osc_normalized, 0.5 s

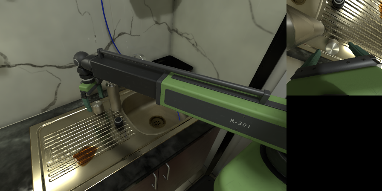R 775 336 931, 0 0 -100, -63 78 0, 110. Camera 104 435 1479, 66 -40 -63, -54 -84 -3

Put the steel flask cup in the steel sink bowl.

[0.049, -0.013, 0.000, 0.000, 0.003, -0.135, -1.00]
